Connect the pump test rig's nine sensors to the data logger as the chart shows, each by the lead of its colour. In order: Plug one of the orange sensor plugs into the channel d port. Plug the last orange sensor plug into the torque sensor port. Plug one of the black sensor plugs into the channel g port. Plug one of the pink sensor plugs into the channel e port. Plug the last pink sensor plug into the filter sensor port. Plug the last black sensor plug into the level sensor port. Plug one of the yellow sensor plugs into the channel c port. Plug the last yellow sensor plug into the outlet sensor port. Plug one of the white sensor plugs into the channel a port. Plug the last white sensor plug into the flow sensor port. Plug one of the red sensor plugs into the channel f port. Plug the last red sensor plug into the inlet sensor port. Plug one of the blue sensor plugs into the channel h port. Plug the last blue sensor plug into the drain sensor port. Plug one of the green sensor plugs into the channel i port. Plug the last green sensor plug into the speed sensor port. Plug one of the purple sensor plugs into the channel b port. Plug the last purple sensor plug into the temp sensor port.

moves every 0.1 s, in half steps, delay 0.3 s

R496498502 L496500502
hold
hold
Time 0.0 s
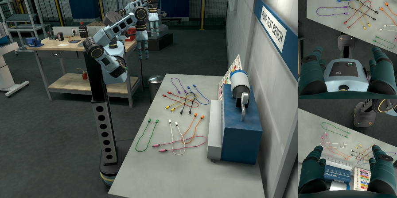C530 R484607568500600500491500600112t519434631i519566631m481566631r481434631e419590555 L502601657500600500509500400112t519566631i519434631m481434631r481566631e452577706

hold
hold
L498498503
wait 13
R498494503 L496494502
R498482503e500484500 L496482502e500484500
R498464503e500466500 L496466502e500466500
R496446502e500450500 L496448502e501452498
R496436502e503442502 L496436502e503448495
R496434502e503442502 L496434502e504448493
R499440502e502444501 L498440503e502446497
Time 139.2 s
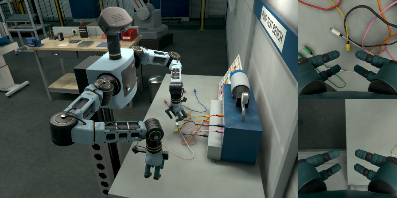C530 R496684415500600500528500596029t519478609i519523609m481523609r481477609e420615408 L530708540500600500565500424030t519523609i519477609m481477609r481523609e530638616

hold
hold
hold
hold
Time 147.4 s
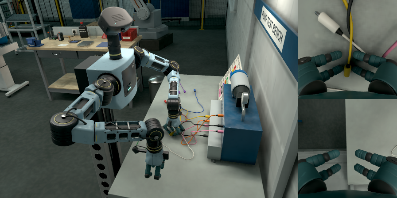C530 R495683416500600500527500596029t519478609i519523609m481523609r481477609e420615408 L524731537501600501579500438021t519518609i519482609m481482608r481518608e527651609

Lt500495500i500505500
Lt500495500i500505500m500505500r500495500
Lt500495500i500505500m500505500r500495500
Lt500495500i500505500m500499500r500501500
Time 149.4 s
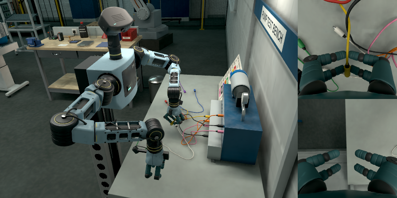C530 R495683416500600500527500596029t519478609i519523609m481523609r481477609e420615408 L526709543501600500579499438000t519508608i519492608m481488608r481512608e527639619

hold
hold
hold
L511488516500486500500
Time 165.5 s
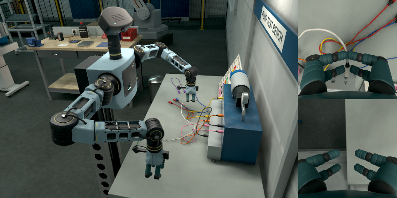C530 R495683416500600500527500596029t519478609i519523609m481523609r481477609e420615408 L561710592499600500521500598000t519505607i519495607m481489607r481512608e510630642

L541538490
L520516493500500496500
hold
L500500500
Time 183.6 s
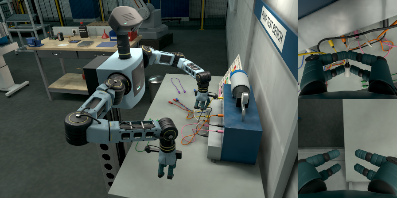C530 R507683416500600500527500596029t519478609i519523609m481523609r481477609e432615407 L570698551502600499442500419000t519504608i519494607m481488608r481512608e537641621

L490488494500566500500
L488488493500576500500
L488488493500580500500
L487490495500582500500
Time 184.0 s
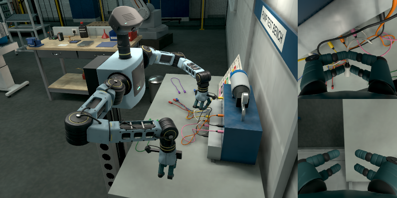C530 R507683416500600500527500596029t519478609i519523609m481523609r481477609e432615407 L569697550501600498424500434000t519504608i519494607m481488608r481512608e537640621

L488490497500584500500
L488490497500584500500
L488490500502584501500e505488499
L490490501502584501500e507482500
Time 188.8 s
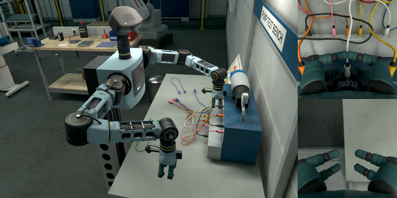C530 R507683416500600500527500596029t519478609i519523609m481523609r481477609e432615407 L589693547500600500527500596000t519504608i519495607m481488608r481512608e545633609

hold
hold
hold
hold
hold
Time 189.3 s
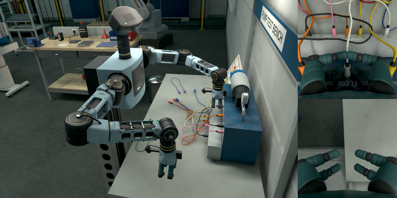C530 R507683416500600500527500596029t519478609i519523609m481523609r481477609e432615407 L589693547501600500527500596000t519504608i519495607m481488608r481512608e545633609

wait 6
Lt500490490i500516484m500518484r500482483
Lt500500496i500505493m500509492r500491492
Lt500512500i500490500m500495499r500504499
Lt500514501i500483502m500489501r500510501
Lt500516503i500481503m500488502r500511502
Li500487502r500509502
Lt500505501i500495501m500496501r500504501
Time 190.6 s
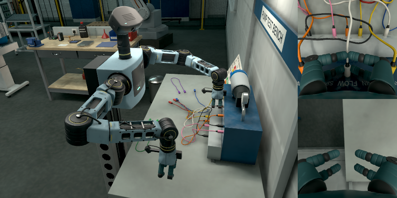C530 R507683416500600500527500596029t519478609i519523609m481523609r481477609e432615407 L589693547500600500527500596003t519510606i519491606m481486607r481514608e545633609

Lm500499500r500501500
L492488505i500501500m500501500
L481466508
L454448514500496500500
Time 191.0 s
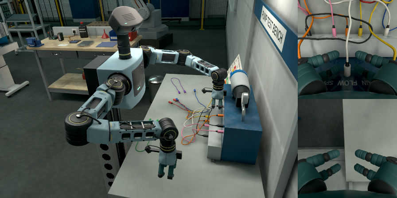C530 R507683416500600500527500596029t519478609i519523609m481523609r481477609e432615407 L589693547500600500527500596030t519523609i519477609m481477609r481523609e545633609

L414446523500492500500
L381460536499476502500
L365476542499454502500
L370494550501434503500
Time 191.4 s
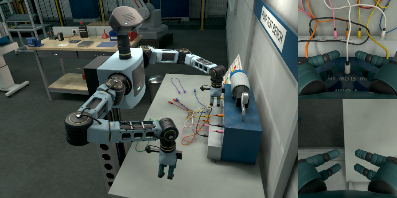C530 R507683416500600500527500596029t519478609i519523609m481523609r481477609e432615407 L586688548501600500526500596029t519523609i519477609m481477609r481523609e545632612

L388504554500422504500
L407512561500416504500e451492566
L427518568500416504500e446488566
L439520571500416504500e443486564
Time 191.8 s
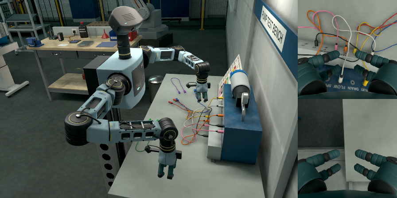C530 R507683416500600500527500596029t519478609i519523609m481523609r481477609e432615407 L563684555502600500495500600029t519523609i519477609m481477609r481523609e536631627

L451522573500416504500e441484560
L462522575501414503500e440478557
L469524575501416503500
L478524575501416503500
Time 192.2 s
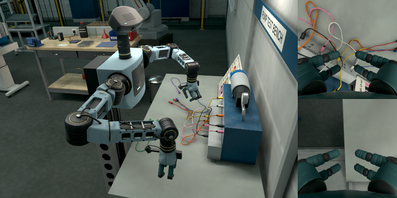C530 R507683416500600500527500596029t519478609i519523609m481523609r481477609e432615407 L552687566500600500450501586029t519523609i519477609m481477609r481523609e527629638

L484524577501416503500
L490524578500416500500
L494524583500416500500
L494524587500418500500
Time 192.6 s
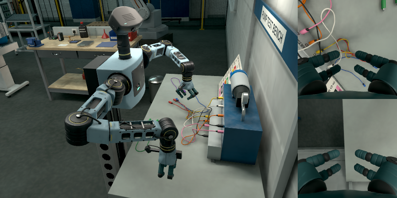C530 R507683416500600500527500596029t519478609i519523609m481523609r481477609e432615407 L548691576499600500419500558029t519523609i519477609m481477609r481523609e519626645

L492524591500418500500
L486524597500418500500
L479524602500416500500
L468528604500416500500
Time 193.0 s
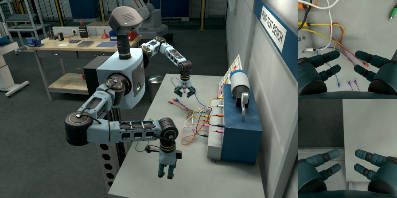C530 R507683416500600500527500596029t519478609i519523609m481523609r481477609e432615407 L547695591500600499400500508029t519523609i519477609m481477609r481523609e505619652

L454532608502416501500
L442546605502420501500
L432564597502426501500e440464503
L435580577500442500500
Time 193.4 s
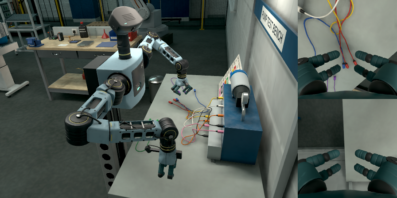C530 R507683416500600500527500596029t519478609i519523609m481523609r481477609e432615407 L542700608500600499408499461029t519523609i519477609m481477609r481523609e492610655

L451582550501464498500
L470570526
L488544509
L495520501
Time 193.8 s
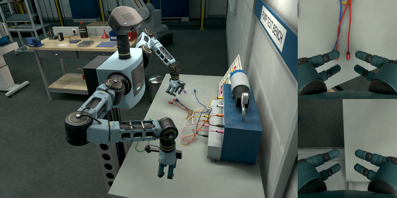C530 R507683416500600500527500596029t519478609i519523609m481523609r481477609e432615407 L532712622500600499428499431029t519523609i519477609m481477609r481523609e486606655

L497504501500500500500
hold
hold
hold
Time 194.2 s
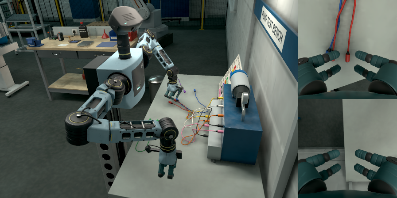C530 R507683416500600500527500596029t519478609i519523609m481523609r481477609e432615407 L531718623500600499429500429029t519523609i519477609m481477609r481523609e488608655

hold
L498524499500504500500t500498499i500502499m500502499r500497499
L496550500500508500500t500493497i500510495m500510495r500490495
L496568500t500497499i500504498m500504498r500496498
L496570500501506498500t500493496i500511494m500511494r500489494
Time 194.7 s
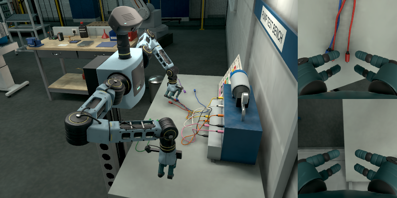C530 R507683416500600500527500596029t519478609i519523609m481523609r481477609e432615407 L531718623500600499429500430029t519523609i519477609m481477609r481523609e488608655

L497554501t500501502i500498503m500498503r500502503
L497538501m500497503
Li500495504r500505504
hold
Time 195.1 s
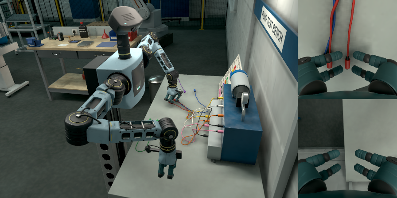C530 R507683416500600500527500596029t519478609i519523609m481523609r481477609e432615407 L531728623500600499426500432015t519517607i519485605m481486605r481515605e495614655

L498502499
Lr500502501
hold
Lt500501501m500498501
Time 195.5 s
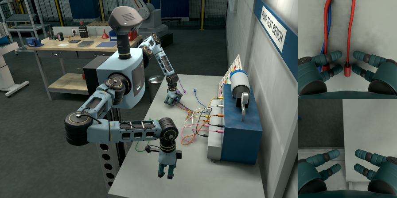C530 R507683416500600500527500596029t519478609i519523609m481523609r481477609e432615407 L530731623501600500426500433020t519518609i519482609m481482608r481518608e496615654

Lt500496501i500504501m500504501r500496501
hold
Lt500495500i500505500
Lt500495500i500505500m500505500r500495500
Lt500495500i500505500m500500501r500498500
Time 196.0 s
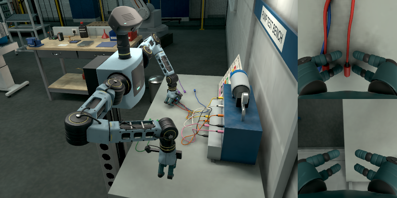C530 R507683416500600500527500596029t519478609i519523609m481523609r481477609e432615407 L530731623501600500426500433016t519516609i519484609m481484609r481516609e496615654

Lt500495500i500505500m500499500r500501500
Lt500495500i500505500
Lt500495500i500505500
Lt500495500i500505500
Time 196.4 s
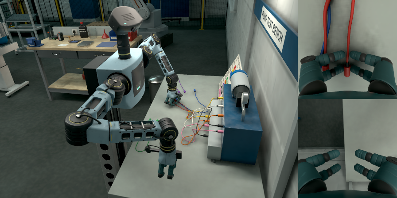C530 R507683416500600500527500596029t519478609i519523609m481523609r481477609e432615407 L530731623501600500426501433006t519511609i519489609m481486609r481514609e496615654

Lt500498498i500504497m500504498r500496498
Lt500492493i500513490m500513492r500487492
Lt500487488i500520481m500520484r500480484
L499490502t500486487i500521480m500520483r500480483
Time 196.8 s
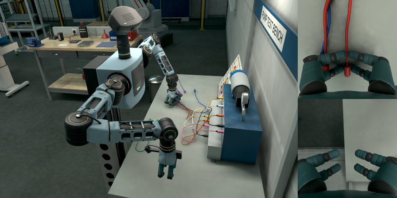C530 R507683416500600500527500596029t519478609i519523609m481523609r481477609e432615407 L530731623501600500426501433001t519508610i519491610m481485609r481515609e496615655

L499470502m500519483
L499434502
L499394502
L497372501e417432502
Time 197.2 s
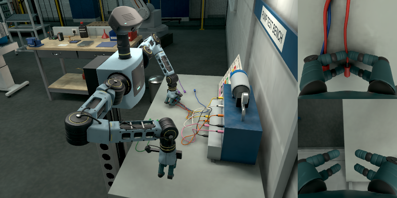C530 R507683416500600500527500596029t519478609i519523609m481523609r481477609e432615407 L530730623501600500426500433000t519507608i519492608m481488608r481512607e496614655

L497370501t500488490i500517484e413438497
L497398501
L497440501
L497474501m500519483
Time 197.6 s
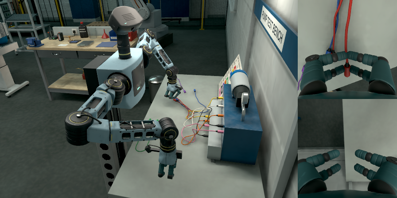C530 R507683416500600500527500596029t519478609i519523609m481523609r481477609e432615407 L530712623501600500426501433000t519505607i519495607m481488608r481511607e484604655

hold
hold
hold
hold
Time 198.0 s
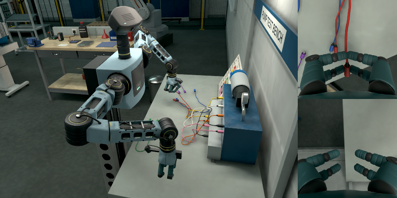C530 R507683416500600500527500596029t519478609i519523609m481523609r481477609e432615407 L530704623501600500426501433000t519505607i519495607m481488608r481511607e479601654

L517486480498514499500
L538474460498530499500
L567462435500552500500
L586456419500568500500
L583454401500578500500
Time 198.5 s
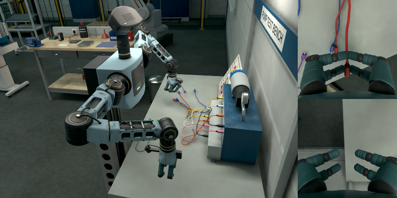C530 R507683416500600500527500596029t519478609i519523609m481523609r481477609e432615407 L532703622501600499424500435000t519505607i519495607m481488608r481511607e479601654

L569454385498582499500
L546456376498584499500
L528458372498586499500
L512464372498586499500
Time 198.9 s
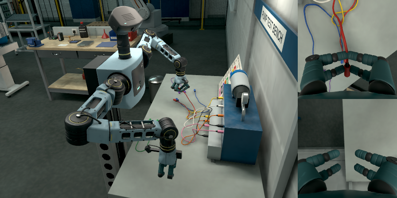C530 R507683416500600500527500596029t519478609i519523609m481523609r481477609e432615407 L546695606500600499404500473000t519505607i519495607m481488608r481511607e494611655

L499470373498586499500
L485480377500586500500
L475488382500586500500e591552438
L464500392498586499500e579544438
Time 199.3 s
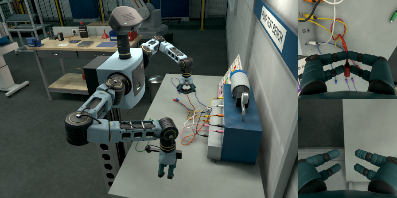C530 R507683416500600500527500596029t519478609i519523609m481523609r481477609e432615407 L550690587500600499401500516000t519505607i519495607m481488608r481511607e507619652

L457508402498586499500
L452520413498586499500
L449528422498586499500
L454538428498586499500
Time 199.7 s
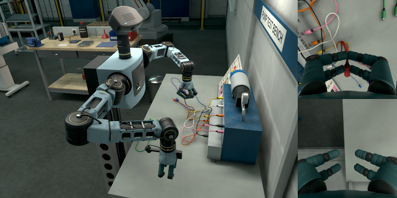C530 R507683416500600500527500596029t519478609i519523609m481523609r481477609e432615407 L546689566499600499424500566000t519505607i519495607m481488608r481511607e525629640

L464546432498586499500
L482554429500584500500
L503560425500584500500
L528572419500584500500
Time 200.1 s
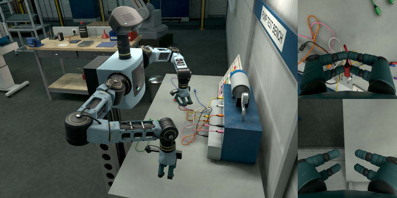C530 R507683416500600500527500596029t519478609i519523609m481523609r481477609e432615407 L539694553499600499465500594000t519505607i519495607m481488608r481511607e533637630

L550582416498580499500
L573592420498560499500e529528410
L586594430497534498500
L585584448
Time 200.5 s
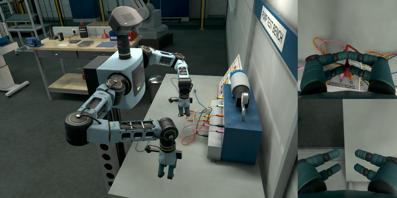C530 R507683416500600500527500596029t519478609i519523609m481523609r481477609e432615407 L542706540498600501512499599000t519505607i519495607m481488608r481511607e539643616

L571564468
L546538486
L523518497
hold
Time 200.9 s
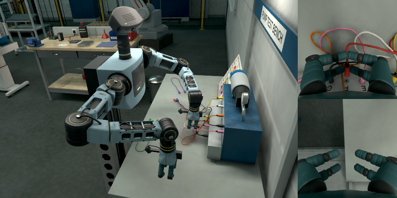C530 R507683415500600500527500596029t519478609i519523609m481523609r481477609e432615407 L555720530498600501527500596000t519505607i519495607m481488608r481511607e542647603

hold
L501500503
L501500503500500500500
hold
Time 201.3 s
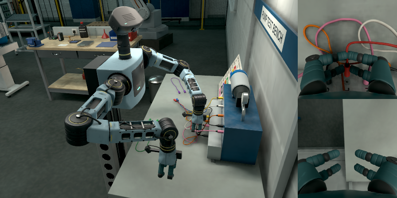C530 R507683416500600500527500596029t519478609i519523609m481523609r481477609e432615407 L558722529499600500527501596000t519505607i519495607m481488608r481511607e542648602

hold
hold
L508500498
L519502495499498497500
L526502492
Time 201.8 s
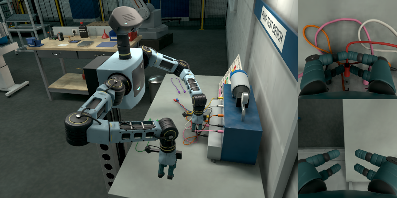C530 R507683416500600500527500596029t519478609i519523609m481523609r481477609e432615407 L558722529499600500527500596000t519505607i519495607m481488608r481511607e542648602

L525500494
L522498495
L519498495
L521498496
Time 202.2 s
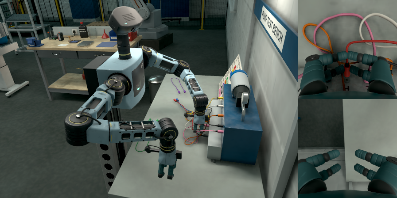C530 R507683416500600500527500596029t519478609i519523609m481523609r481477609e432615407 L562723528499600500526500597000t519505607i519495607m481488608r481511607e542648600

L521498496
L526498495
L527500493
L526500495
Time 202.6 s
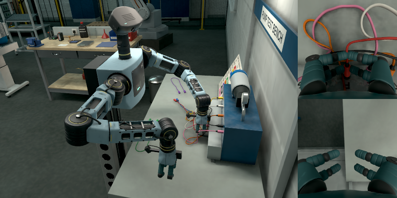C530 R507683416500600500527500596029t519478609i519523609m481523609r481477609e432615407 L564723528499600500526500597000t519505607i519495607m481488608r481511607e543648598

L518500497500500500500
L507498500
L498498503
L496498502
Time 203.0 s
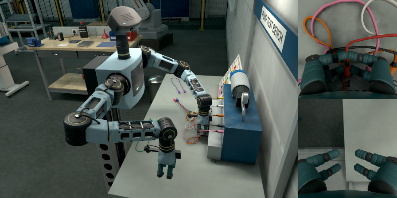C530 R506683416500600500527500596029t519478609i519523609m481523609r481477609e432615407 L566723527500600500526500596000t519505607i519495607m481488608r481511607e543648597

hold
hold
hold
hold
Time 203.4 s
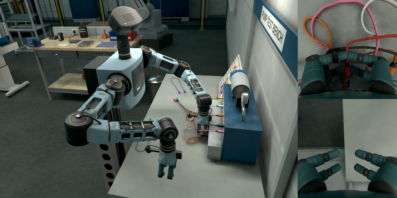C530 R508683416500600500527500596029t519478609i519523609m481523609r481477609e432615407 L566723527500600500526500596000t519505607i519495607m481488608r481511607e543648598

Lt500495494i500510490m500514488r500487489
Lt500507500i500495499m500501497r500500498
Lt500515502i500484502m500491501r500510501
Lt500515502i500482503m500489501r500511502
Lt500513502i500482503m500489502r500511502
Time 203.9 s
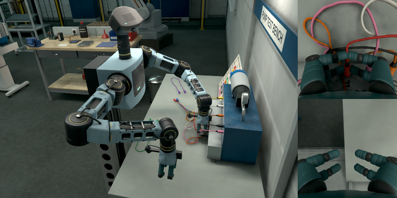C530 R507683416500600500527500596029t519478609i519523609m481523609r481477609e432615407 L566723527500600500526500596000t519507607i519494606m481487608r481512607e543648598

Lt500506500i500487501m500491501r500506501
Li500494501r500502501
L496496502i500501500
L487472506t500499500i500502500r500499500
